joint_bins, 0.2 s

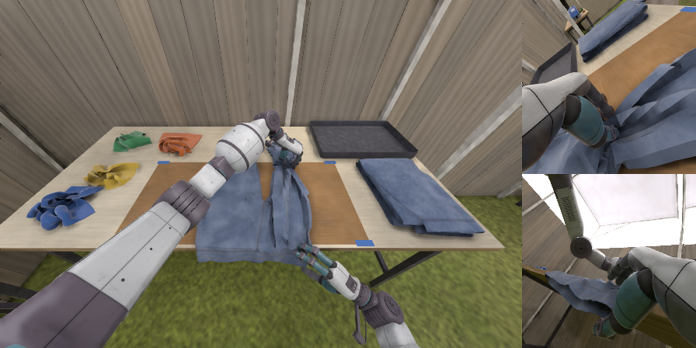R joints -4 20 4 113 136 -57 -113, 422 -144 768, 54 77 -34, 19 28 94, 90, tips 21 3 153, 30 113 155, 6 113 155. L joints 84 3 -46 57 69 -79 -55, 838 -138 826, 0 1 -100, 0 100 1, 5, tips 23 -40 153, 32 -65 155, 6 -65 154. Torso joints 435. Base. Head 0 45. Camera 217 0 1392, 71 0 -71, 0 -100 0

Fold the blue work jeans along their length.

133 126 123 128 123 133 130 193 128 128 128 128 128 128 128 128 128 128 128 128 128 128 128 128 0 128 128 128 128 128 128 128 128 128 128 128 128 128 128 128
